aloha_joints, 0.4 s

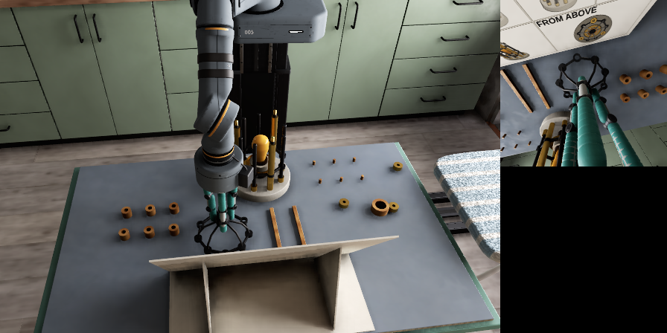R joints 38 -37 66 76 -11 43 -47, 633 -100 82, 1 0 -100, 57 -82 0, 31. Torso joints 880. Base. Camera 1279 -61 863, -72 3 -69, 3 100 1
[0.660, -0.651, 1.157, 1.328, -0.192, 0.755, -0.820, 0.24, 0.880, 0.000, 0.000, 0.000]

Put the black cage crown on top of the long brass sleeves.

[0.658, -0.647, 1.046, 1.366, -0.218, 0.846, -0.846, 0.18, 0.880, 0.000, 0.000, 0.000]
